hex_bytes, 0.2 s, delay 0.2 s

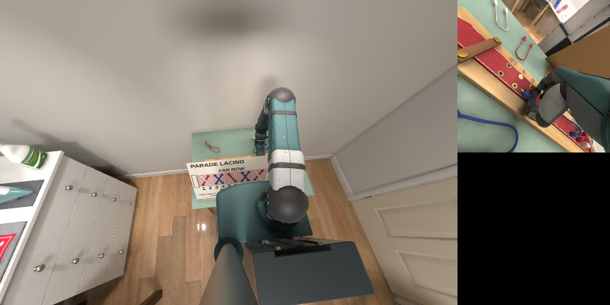R 196 946 429, -10 99 0, 6 0 -100, 0, tips 18 35 106, 20 49 107, 6 43 71. Base. Head -6 63. Camera 965, 0 89 45, 100 0 0

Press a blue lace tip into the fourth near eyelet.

7F68047A1800800800FFF8008008008008008008018017EB800800800800800
